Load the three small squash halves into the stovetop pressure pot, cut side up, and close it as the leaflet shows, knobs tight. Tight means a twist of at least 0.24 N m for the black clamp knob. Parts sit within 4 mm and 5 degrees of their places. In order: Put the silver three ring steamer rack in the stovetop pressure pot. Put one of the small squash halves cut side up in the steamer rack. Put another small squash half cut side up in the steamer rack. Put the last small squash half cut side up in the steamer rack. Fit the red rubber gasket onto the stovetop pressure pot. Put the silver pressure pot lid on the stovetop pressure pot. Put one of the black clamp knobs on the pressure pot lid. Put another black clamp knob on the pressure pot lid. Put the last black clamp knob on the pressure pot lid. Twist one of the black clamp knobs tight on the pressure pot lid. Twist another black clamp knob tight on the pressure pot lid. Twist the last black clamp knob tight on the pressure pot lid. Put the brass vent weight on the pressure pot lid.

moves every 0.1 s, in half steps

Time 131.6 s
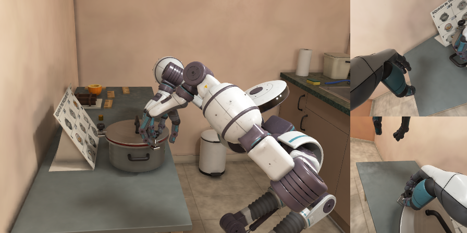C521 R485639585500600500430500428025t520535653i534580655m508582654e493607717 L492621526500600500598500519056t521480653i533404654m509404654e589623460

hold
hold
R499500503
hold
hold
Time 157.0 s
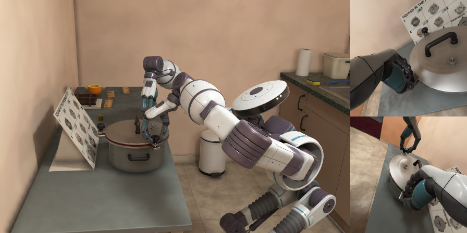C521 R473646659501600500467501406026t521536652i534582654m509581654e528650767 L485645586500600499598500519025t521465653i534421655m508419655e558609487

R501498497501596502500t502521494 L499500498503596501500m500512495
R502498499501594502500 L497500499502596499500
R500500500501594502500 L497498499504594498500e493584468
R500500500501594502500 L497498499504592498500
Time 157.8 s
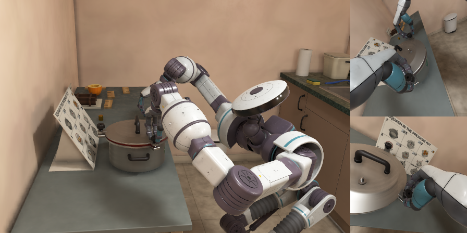C521 R474646659501600500401501514025t521534653i534580654m508579653e537616763 L484645585499600500537500407025t521465654i534421655m508419655e551641479

R496500502501596502500 L498498501501596497500
R496498500503600501500 L498498501499598498500e431528573
R496498500502604499500 L499498503499604498500
R496500502502608499500t503522494i498492498m500493498 L499498503496608497500t501476493e442476583
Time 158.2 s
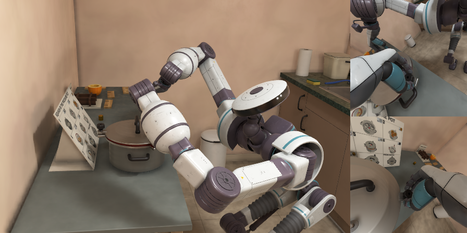C521 R474646659500600499435501576025t520534653i534580654m508579653e541584742 L484645585499600501467500405025t520465653i534421655m508419655e537649493

R496500502502606499500t502511498i499496499m500497499 L499498503496608497500t501488497i499505498m500506498e465428570
R496500502502600499500t501500500i500501500m500500499 L499498503497600499500t501500500i500499500m500500501e484398559
R496500502502584499500t501500500m500501500 L498498501497584499500t501501500m500499500e494398552
R498500501502548499500t501500500i500501500 L500498500497548499500i500499500e500432531
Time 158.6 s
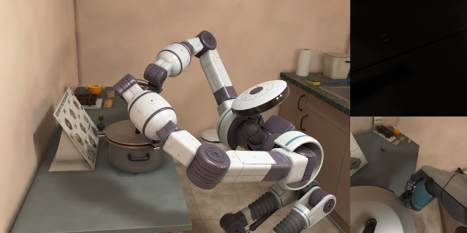C521 R474645659499600500500500600029t519531653i534580654m508580653e538567721 L484645586499600502413500450028t522467654i534419655m508418655e532632505

R498500501t502501500i500502500m500501500 L500498500t499500500m500499499
Rt502500500i500502500m500502500 Lt499501500i500499500m500498500
Rt502497499i500505500m500506500 Lt499505500i500495500m500495500
Rt503497499i500505500m500507500 Lt500506499i499493500m500493500
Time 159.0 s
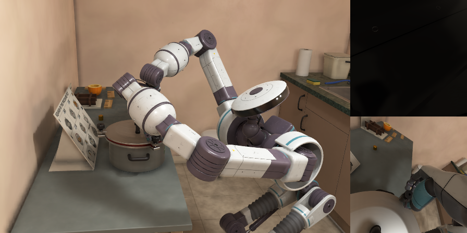C521 R473645659499600500507500600033t520529653i534583654m508582654e538567719 L484645585500600501410500456032t521469654i534417655m508415655e532629507

Rm500505501 Lt500504500i499495500m501496500
L501500502m501499500
R501502502t500500501 Lt500499500
Ri500501501
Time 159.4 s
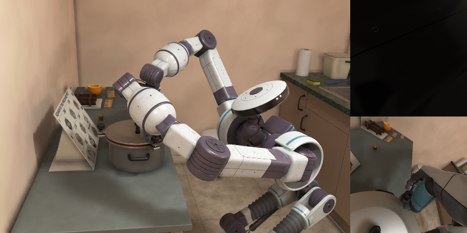C521 R474646659500600500507500600040t522527653i534587654m509587655e538567719 L484645586500600500410500456040t521473654i533412655m509412655e532629507

hold
Rt500501500
hold
R502500499500468500500 L500500500500468500500
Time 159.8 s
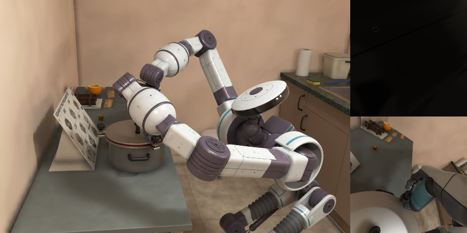C521 R473646659500600500505500600040t522528653i534588655m509587655e538567720 L484645586500600500411500454040t521472653i533412655m509412655e532629507

R502500499499424498500 L500502500500424500500
R503498501500396500500 L502500499500396500500e567480413
R503498501500388500500 L502498499502388499500e585468404
R503498501498390501500 L502496499503390501500
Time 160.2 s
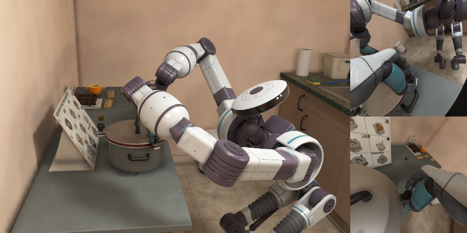C521 R474645659501600501436500577040t522528653i534588655m508587655e540579738 L484645586501600498465499406039t521472653i533412655m509412655e544625492

R500502500498396501500 L500500500504396503500e593462420
R498502501498400501500 L500500500504400503500
R498500501498404501500 L502498499504404503500e593434453
R500500500498408501500 L502498499504408503500
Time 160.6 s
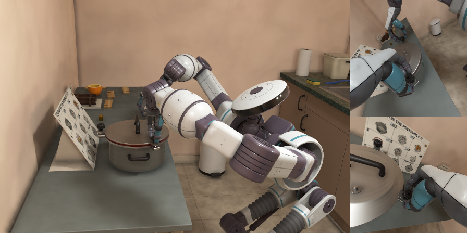C521 R474645659501600501401501516040t522528653i534588655m509587655e538610760 L484645586501600499535498406039t521472653i533412655m509412655e562614480

R501500502498416501500 L502498499504414503500e583418487
R500500500498422501500 L499500498504422503500
R498500501498426501500 L499500498501426502500e548440508
R498502501499426498500 L500502500501426502500e521470507
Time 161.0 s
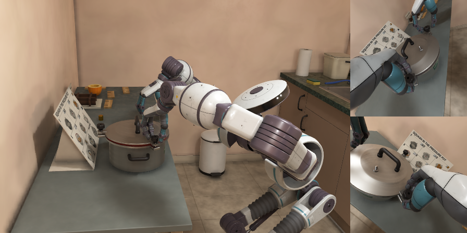C521 R474645660499600500409500460039t522528653i534588655m509587655e531641767 L484645586501600500580499440039t521472653i533412655m509412655e575598480

R498502501499426498500 L500502500499424503500e501486511
R499500498499426498500 L500500500499424503500e485488520
R500500500500418500500 L501500502498418501500e471486532
R501500502500412500500 L503500501498410501500e454490542
